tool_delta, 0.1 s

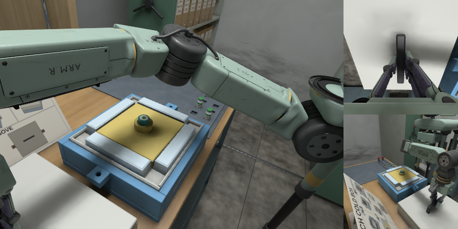R -209 348 139, 0 100 0, 47 0 88, 17. Base. Camera 1260, 8 58 81, 99 -13 0

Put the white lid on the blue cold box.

R500500467500500500490 B500500500
